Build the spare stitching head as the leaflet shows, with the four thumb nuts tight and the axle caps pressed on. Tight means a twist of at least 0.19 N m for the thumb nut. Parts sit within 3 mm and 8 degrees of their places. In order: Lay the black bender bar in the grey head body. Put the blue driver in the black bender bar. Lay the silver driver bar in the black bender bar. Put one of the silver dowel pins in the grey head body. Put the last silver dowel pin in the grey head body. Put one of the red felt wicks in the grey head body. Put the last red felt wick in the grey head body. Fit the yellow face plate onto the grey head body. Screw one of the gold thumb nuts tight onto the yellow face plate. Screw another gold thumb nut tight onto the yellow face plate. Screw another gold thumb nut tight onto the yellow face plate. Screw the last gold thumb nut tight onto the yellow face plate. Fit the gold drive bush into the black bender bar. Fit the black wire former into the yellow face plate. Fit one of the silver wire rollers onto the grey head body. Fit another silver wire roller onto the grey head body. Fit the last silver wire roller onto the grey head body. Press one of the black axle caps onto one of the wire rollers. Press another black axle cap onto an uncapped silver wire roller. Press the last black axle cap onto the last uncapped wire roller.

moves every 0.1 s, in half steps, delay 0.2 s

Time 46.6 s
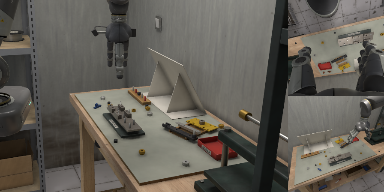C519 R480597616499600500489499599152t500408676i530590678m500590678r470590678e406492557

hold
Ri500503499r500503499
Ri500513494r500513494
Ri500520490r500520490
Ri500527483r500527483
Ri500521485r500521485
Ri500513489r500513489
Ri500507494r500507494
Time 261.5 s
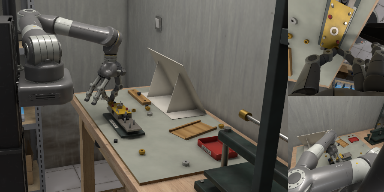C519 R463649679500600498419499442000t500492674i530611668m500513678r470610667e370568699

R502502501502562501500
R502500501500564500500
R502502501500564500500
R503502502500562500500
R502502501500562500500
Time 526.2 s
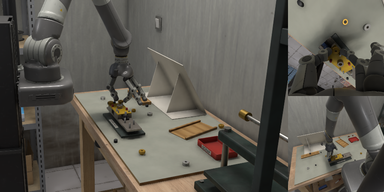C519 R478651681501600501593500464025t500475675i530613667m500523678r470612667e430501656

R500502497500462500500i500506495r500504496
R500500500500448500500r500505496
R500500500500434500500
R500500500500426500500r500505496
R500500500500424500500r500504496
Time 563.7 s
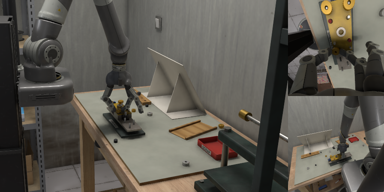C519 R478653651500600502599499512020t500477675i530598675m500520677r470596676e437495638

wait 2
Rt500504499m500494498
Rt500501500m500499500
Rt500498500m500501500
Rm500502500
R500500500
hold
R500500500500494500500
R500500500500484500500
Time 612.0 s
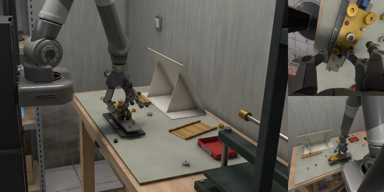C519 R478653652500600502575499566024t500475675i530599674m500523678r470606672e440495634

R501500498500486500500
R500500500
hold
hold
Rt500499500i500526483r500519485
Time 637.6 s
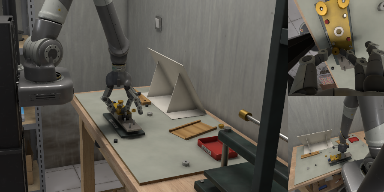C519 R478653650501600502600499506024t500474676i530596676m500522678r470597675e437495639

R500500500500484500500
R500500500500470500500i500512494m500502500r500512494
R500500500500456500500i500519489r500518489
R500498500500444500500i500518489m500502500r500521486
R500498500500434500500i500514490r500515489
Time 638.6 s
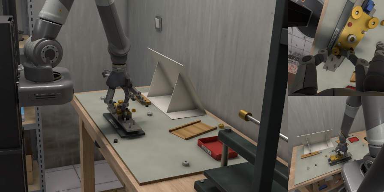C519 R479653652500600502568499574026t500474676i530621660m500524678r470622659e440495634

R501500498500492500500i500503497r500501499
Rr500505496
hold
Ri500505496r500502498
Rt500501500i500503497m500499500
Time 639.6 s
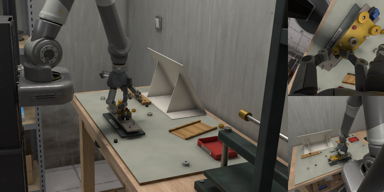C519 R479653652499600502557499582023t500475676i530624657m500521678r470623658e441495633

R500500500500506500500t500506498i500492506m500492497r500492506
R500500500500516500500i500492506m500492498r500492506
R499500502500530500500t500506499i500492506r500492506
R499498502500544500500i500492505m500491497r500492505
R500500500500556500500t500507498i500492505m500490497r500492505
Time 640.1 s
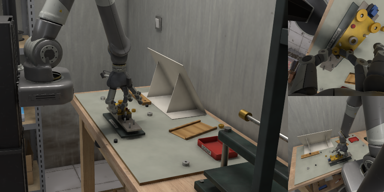C519 R479653652500600502568499574020t500476675i530613666m500520677r470613666e440495634

R498500499500564500500t500509497i500492505m500489496r500492505
R499500502500566503500i500492505m500488496r500492505
R499500502500560503500t500509497i500492504m500487495r500492504
R500500500500548500500i500493503r500491504
R499500502500534500500i500494503
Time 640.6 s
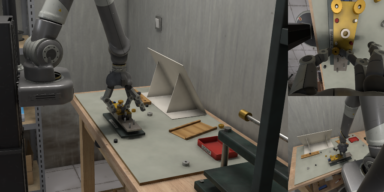C519 R478653651499600502596500529020t500476675i530602673m500520677r470602672e439495636

R499500502500520500500
R500500500500508500500
hold
hold
Rt500505499m500493498
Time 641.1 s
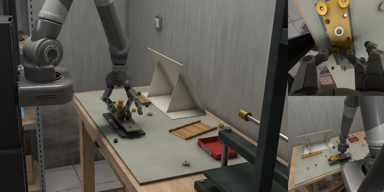C519 R478653650500600502600500506019t500476675i530595677m500519677r470595676e438495638

Rt500501500m500499500
Rt500498500m500501500
Rm500501500
hold
Ri500502499m500501500r500502499
R500500500500494500500
R500500500500484500500
R500498500500472500500
R500498500500458500500
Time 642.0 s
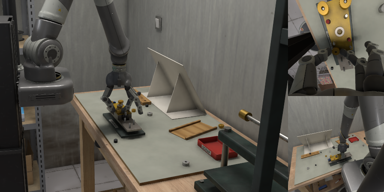C519 R478653651500600502599500512024t500474676i530596676m500522678r470596675e438495638

R500500500501444498500
R500502500501434498500i500511494r500511495
R500500500498434499500i500516491m500501500r500516491
R500500500498442499500i500514492
R500500500500454500500
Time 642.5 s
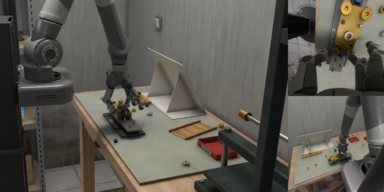C519 R478653652500600502578499562025t500474676i530605671m500522678r470606670e440495634

R500500497500466500500
R498500499500480500500i500505496r500505497
R499500502500492500500t500499500i500509493m500501500r500507495
Ri500509493r500508494
Ri500507494r500507494
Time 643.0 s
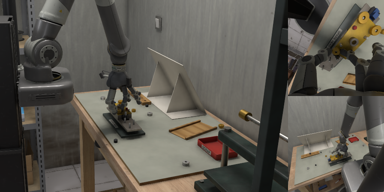C519 R478653653500600502557499582026t500474676i530616664m500523678r470616664e441495633

Ri500504496r500506496
Rt500504500i500503497m500496500r500504497
hold
Rt500501500m500500501
Rt500502499i500499501m500497499r500498501
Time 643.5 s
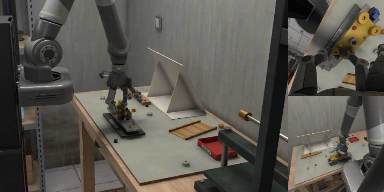C519 R478653653500600502558499582022t500476676i530624657m500521678r470625657e441495633

Rt500506498i500496503m500491497r500494505
Rt500509497i500493506m500486495r500493506
R500498500500506500500i500492506m500488495r500492506
R500498500500516500500t500509497i500492506m500487495r500492506
R498498499500530500500i500492506r500492506
R498498499502544501500i500492505r500492505
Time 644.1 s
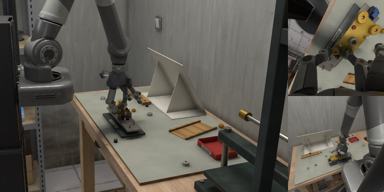C519 R478653652500600502562499578019t500477675i530615664m500519677r470615665e441495633

R500498500502556501500i500492505r500492505e489500517
R500498500499564502500i500492505r500492505e485502522
R500498500499566502500i500493504r500492505e489502517
R498498499500560500500i500493504r500492504
R498498499500546500500i500493504
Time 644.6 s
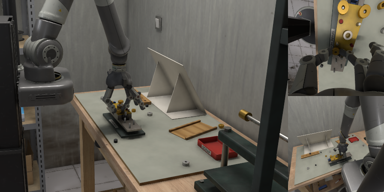C519 R478653651500600502592500540019t500477675i530605671m500520677r470604672e439495636

R498498499500534500500i500494503r500496502
R500498500500522500500i500495502m500487496r500497501
hold
hold
hold
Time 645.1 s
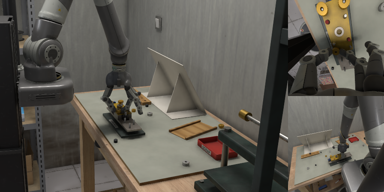C519 R478653651500600502600500505019t500477675i530595676m500520678r470595676e437495639

Rt500504499m500493498
Rt500501500m500500499
Rt500499500m500501500
Rt500498500m500502500
R500500500
Ri500502499m500501500r500502499
R500500500500494500500m500501500
R500500500500484500500i500511495m500501500r500511495
R500500500500470500500t500499500i500519490m500501500r500519489
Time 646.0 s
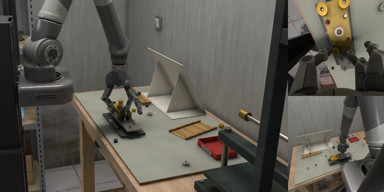C519 R477653651500600502600500508024t500475676i530595675m500523678r470596675e437495639

R500500500500456500500i500517490m500501500r500519488
R500500500500444500500i500515489r500516489
R500500500500436500500i500512491r500511492
R500500500501436498500i500509493r500507494
R500500500501440498500
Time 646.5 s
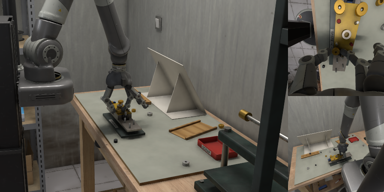C519 R478653652499600502586499551026t500474676i530620661m500524678r470621660e439495636

R498500499500452500500r500502498
R500500500500466500500i500501499
R500500500500480500500
R501500498500492500500
hold
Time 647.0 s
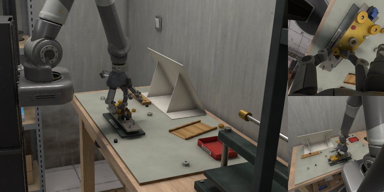C519 R478653653499600502558499581026t500474676i530624657m500524678r470624657e441495633

hold
Rt500504500m500496500
Rt500502499m500497499r500499501
Rt500505499i500495504m500492498r500495504
Rt500508498i500493506m500488496r500493506
R500498500500502500500t500509497i500492506m500487495r500492506
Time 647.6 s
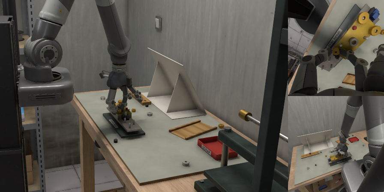C519 R479653652499600502557499582022t500476675i530623658m500521677r470623658e441495633

R498498499500512500500t500509497i500492506m500487495r500492506
R498500499500522500500t500509497i500492506r500492506
R500500500500536500500i500492505r500492505
R500498500499550502500i500492505r500492505
R500498500499562502500i500492505r500492505
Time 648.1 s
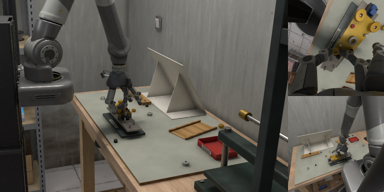C519 R478653652500600502571499571019t500477675i530611668m500520677r470611668e440495634

R500500500500568500500i500492505r500492505
R500500500500562500500i500492504r500492504
R500498500500554500500i500493504m500487496r500492504
R500498500500540500500i500494503r500494503
R499500502500528500500
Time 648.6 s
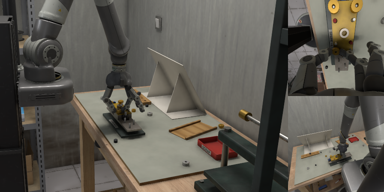C519 R478653651500600502598500519019t500477675i530599674m500520677r470598674e438495638

R499500502500514500500
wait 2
Rt500504499m500493498
Rt500499500m500499500
Rt500498500m500501500
Rt500498500m500502500
R500500500
hold
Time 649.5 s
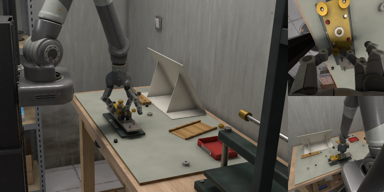C519 R477653651500600502600499506024t500475676i530595676m500522678r470595676e437495639

R500500497500494500500
R500500500500484500500
R500500500500470500500
R500500500500456500500i500502499m500501500r500502499
R500498500500446500500i500515492r500516492
R500498500500436500500i500517491m500501500r500517491
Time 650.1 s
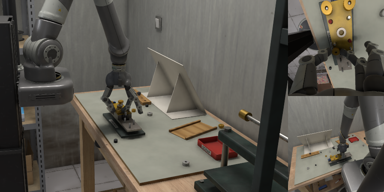C519 R478653651500600502598499519024t500475676i530595676m500522678r470595676e438495638

R500500500500434500500t500499500i500516490m500501500r500516490
R501500498500440500500i500513491r500510493
R500500497500452500500i500511491r500510492
R498500499501466498500i500508493r500509493
R500500500500480500500i500505496r500505496
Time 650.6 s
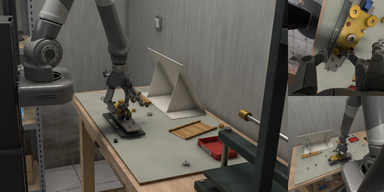C519 R479653652499600502568499574026t500474676i530618663m500524678r470617664e441495633

R500500500500492500500i500505496r500505496
Rr500504496
Ri500503497
Ri500502498r500503497
Rm500499500r500503497
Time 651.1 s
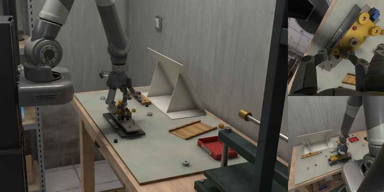C519 R478653652500600502557499582027t500474676i530623658m500524678r470622659e441495632

Rt500503499i500499501m500494498r500502498
Rt500503500i500500499m500497500r500503497
Rt500502500i500499500m500497500
Rt500504499i500496503m500493498r500502499
Rt500508497i500495504m500487495r500497502
R500500500500506500500i500493506m500487495r500493505
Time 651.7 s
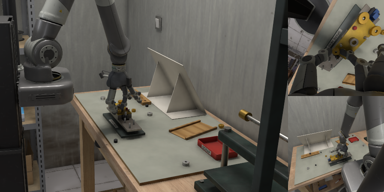C519 R478653652500600502557499582023t500476676i530623658m500522678r470620661e441495632

R500500500500516500500t500509497i500492506m500486495r500492506
R500500500500530500500i500492506r500492506
R500498500500544500500t500508498i500492505r500492505
R498498499499556502500i500492505r500492505
R498500499499566502500i500492505r500492505
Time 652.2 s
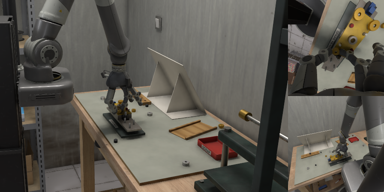C519 R478653652500600502574499567020t500477675i530611667m500520677r470610669e440495634

R500500500500566500500i500492504r500492505
R500500500500560500500i500492504e488500519
R498500499500548500500i500493504e490502515
R500500500500534500500e493500509
R500500500500520500500i500495503
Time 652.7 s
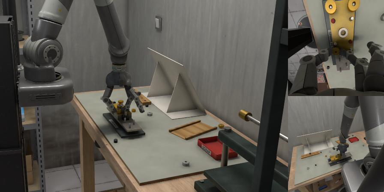C519 R478653651500600502598500519019t500477675i530600673m500520677r470600675e438495638

R500500500500508500500
hold
hold
Rt500504499m500493498
Rt500501500i500501500m500499500
Rt500498500m500501500
Rm500502500
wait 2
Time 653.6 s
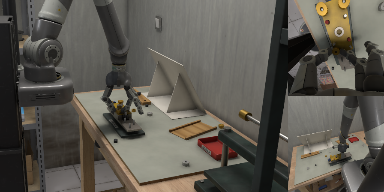C519 R477653651500600502600500506024t500475676i530596676m500522678r470599675e437495639

R500500500500494500500
R500498500500484500500
R500498500500470500500
R500500500500456500500
R500500500500444500500
R500500500501434498500i500501499r500502499
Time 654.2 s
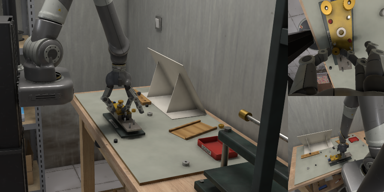C519 R478653651500600502597500523024t500475675i530596676m500523678r470599675e438495638

R501500498501434498500t500499500i500514492r500512492
R500500497500440500500
R500500500500452500500
R499500502500466500500i500506497m500501500r500505497
R500500500500480500500i500508494r500507495
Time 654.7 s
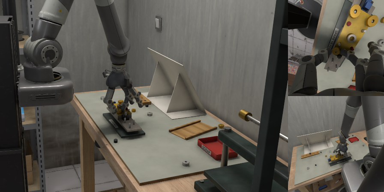C519 R478653652500600502567499574025t500474676i530607670m500523678r470609668e440495633

R501500498500492500500i500510492r500510493
R500500500i500510492r500510493
Ri500508493r500507494
Ri500505496r500503497
hold
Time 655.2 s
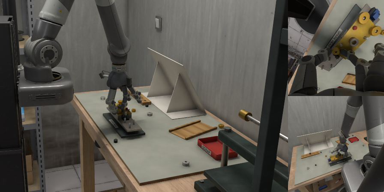C519 R479653652500600502557499582026t500474676i530619661m500524678r470621660e441495633

Rt500503499i500499501m500495499r500503497
Rt500503500i500501500m500498500r500504496
Rt500501500i500500499m500498500r500504496
Rt500504499i500497503m500493498r500502498
Rt500508498i500493506m500488496r500498502
R500500500500506500500t500508497i500492506m500488495r500495504
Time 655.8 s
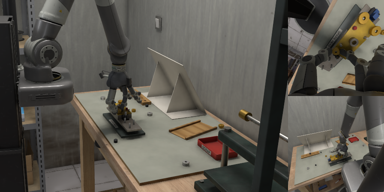C519 R478653652500600502557499582022t500476675i530623659m500522678r470619662e441495633

R500500500500516500500t500509498i500492506m500487496r500494505
R500500500500530500500t500509497i500492506r500493505
R500498500500544500500i500492505
R500500500499556502500i500493504r500497502
R500500500499566502500i500495503
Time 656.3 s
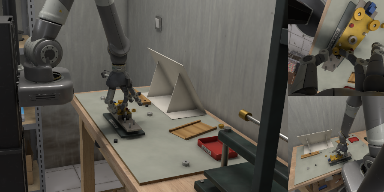C519 R478653652500600502574499567019t500477675i530610669m500520677r470608670e440495634

R500500500500566500500i500494503r500501499
R498500499500560500500i500494503
R498500499500548500500
R500500500500534500500i500495502
R500500500500520500500i500495502
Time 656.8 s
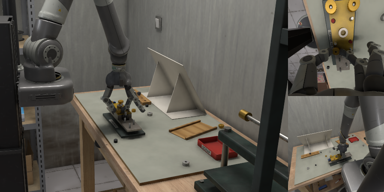C519 R478653651500600502599499515019t500477675i530600674m500520677r470603673e438495638

hold
hold
Rt500506498m500490497r500504498
Rt500502499m500497499r500502499
Rt500499500i500501500m500501500r500499500
Rt500498500m500502500r500498501
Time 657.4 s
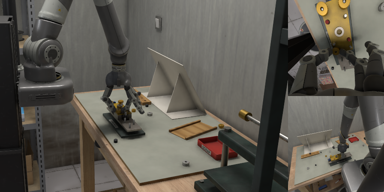C519 R477653651501600502600499506019t500477675i530596676m500520677r470603673e437495639

Rt500498500
Rr500497502
Ri500503498m500501500r500501500
R500498500500490500500r500502499
R500498500500476500500i500506497r500506496
R500500500500462500500i500514492m500501500r500508494
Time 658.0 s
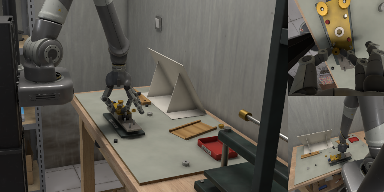C519 R478653651500600502600499509025t500475675i530599674m500523678r470603673e437495638

R500500500500450500500t500499500i500519488r500515489
R500500500500440500500i500516489m500501500r500513491
R500500500500434500500i500512491
R500500500500438500500i500507494r500511491
R500500500500446500500r500509492
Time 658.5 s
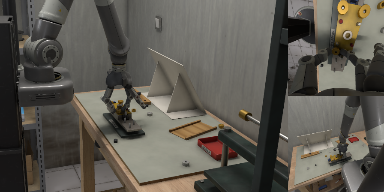C519 R478653652500600502586499551026t500474675i530619662m500524678r470614666e439495636

R498500499500458500500i500502498
R498500499500472500500
R501500498500488500500
R500500500
hold
